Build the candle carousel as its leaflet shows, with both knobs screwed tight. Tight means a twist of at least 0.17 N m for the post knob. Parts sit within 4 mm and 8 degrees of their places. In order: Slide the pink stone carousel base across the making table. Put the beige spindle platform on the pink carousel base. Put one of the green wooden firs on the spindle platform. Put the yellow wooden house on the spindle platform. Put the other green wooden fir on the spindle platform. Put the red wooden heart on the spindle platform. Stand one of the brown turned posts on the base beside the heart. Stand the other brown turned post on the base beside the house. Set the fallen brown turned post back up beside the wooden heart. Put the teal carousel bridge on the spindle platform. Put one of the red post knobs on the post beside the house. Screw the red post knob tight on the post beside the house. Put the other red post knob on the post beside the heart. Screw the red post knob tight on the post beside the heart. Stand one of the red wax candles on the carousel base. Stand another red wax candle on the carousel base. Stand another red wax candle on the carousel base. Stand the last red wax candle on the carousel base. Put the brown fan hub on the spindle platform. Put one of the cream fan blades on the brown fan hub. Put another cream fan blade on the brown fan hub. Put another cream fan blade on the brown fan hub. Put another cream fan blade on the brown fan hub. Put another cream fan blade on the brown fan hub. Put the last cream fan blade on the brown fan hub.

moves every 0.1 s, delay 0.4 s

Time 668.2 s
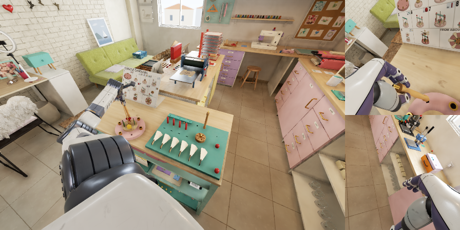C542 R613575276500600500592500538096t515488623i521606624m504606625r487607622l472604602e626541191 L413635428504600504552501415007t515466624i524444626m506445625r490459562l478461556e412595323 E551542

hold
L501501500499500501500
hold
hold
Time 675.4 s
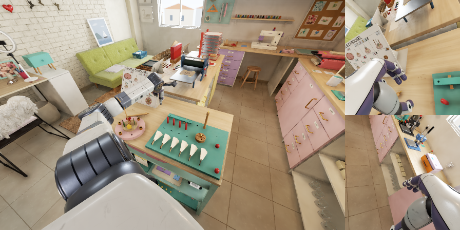C542 R613575276500600500592500538096t515488623i521606624m504606625r487607622l472604602e626541192 L484627425500600500502500400042t515482624i524424625m506425625r490460566l479461560e426588340 E551542

L569498484500503499500
L569498483
L568498482
L568499480
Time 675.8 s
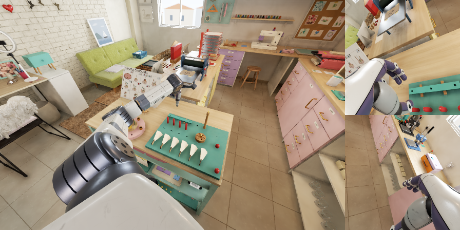C542 R613575276500600500592500538096t515488623i521606624m504606625r487607622l472604602e626541191 L512626419500600500492500400042t515482624i524424625m506425625r490460566l479461560e443595345 E551542

L564499480
L552501483
L537504487
L519504493
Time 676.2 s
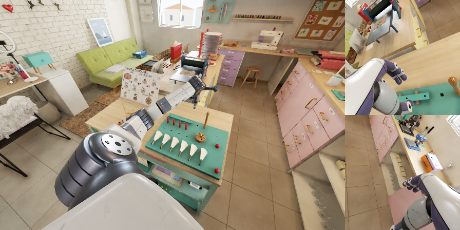C542 R613575276500600500592500538096t515488623i521606624m504606625r487607622l472604602e626541191 L540625412500600499490499400042t515482624i524424625m506425625r490460566l479461560e466600347 E551542

hold
hold
L499500500500500500500
L500500500
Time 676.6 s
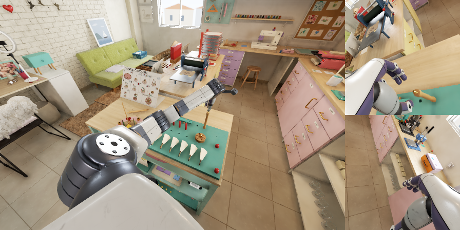C542 R613575276500600500592500538096t515488623i521606624m504606625r487607622l472604602e625541192 L559626406500600499490499400042t515482624i524424625m506425625r490460566l479461560e484601346 E551542

L501505500
L501518501
L500529501
L499531501
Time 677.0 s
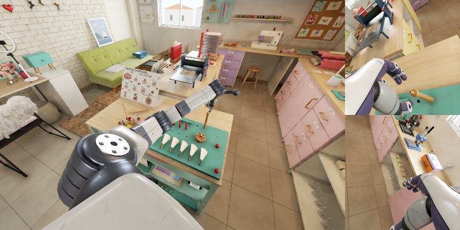C542 R613575276500600500592500538096t515488623i521606624m504606625r487607622l472604602e626541191 L560626406500600500490500400042t515482624i524424625m506425625r490460566l479461560e486601345 E551542

L499524500
L500513500
L500505499
L500500500
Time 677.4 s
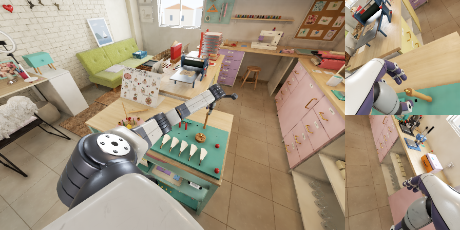C542 R613575276500600500592500538096t515488623i521606624m504606625r487607622l472604602e626541191 L560634406500600499490499400042t515482624i524424625m506425625r490460566l479461560e486603344 E551542

hold
Lt500497500i500502500m500503500
Lt500489500i500511500m500512500
Lt500489500
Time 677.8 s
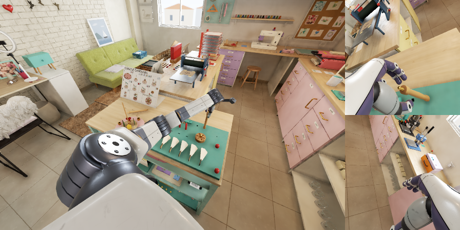C542 R613575276500600500592500538096t515488623i521606624m504606625r487607622l472604602e626541191 L560639406500600499490500400042t515482624i524424625m506425625r490460566l479461560e485605342 E551542

Lt500490500i500511500m500512500
Lt500491500i500510500m500505500
Lt500498500i500504500m500505500
Lt500503500i500502500m500501500
Lt501496498m500503498l500500499
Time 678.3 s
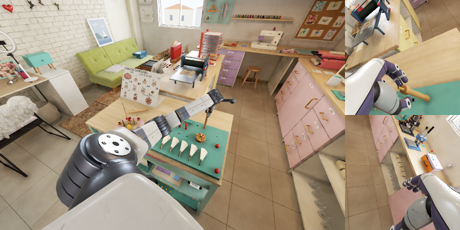C542 R613575276500600500592500538096t515488623i521606624m504606625r487607622l472604602e626541191 L560639406500600500490500400024t515473624i524433625m507435625r490460566l479461560e485605342 E551542

L500499500t501489497i499504499m499504498r500499498l500500497
L500492500r500500497l501500497
L500482500i499505498r500500497e500492506
L494478497500501500500m500504499r500500497l501499498
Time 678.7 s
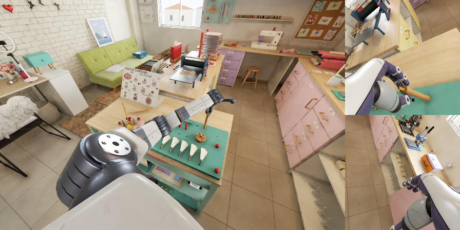C542 R613575276500600500592500538096t515488623i521606624m504606625r487607622l472604602e626541191 L560639406500600500490500400015t515470624i524440625m507440626r490460566l479461560e485605342 E551542

L486481494500503500500t501491498i499506498r500500497l500500498
L474484490500505500500m500505498r500500497l500500498
L463484487500508500500t501490497r500500497l500500498
L449485484500511500500t501489497i499506498l500499498
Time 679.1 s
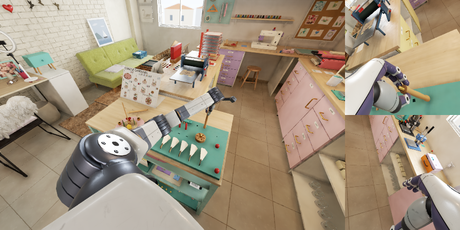C542 R613575276500600500592500538096t515488623i521606624m504606625r487607622l472604602e626541191 L560635406500600500490500400012t515467624i524440625m506441625r490460563l479461557e485604343 E551542

L439486482500513500500t501488496i499507498m500505498r499499498l500499498
L433487483500513500500t501487496m500506498l500499498e417483496
L431488485500513500500t501486496i498508498r500499498
L438491489500511500500i498508497m500507497r500499499l500499499
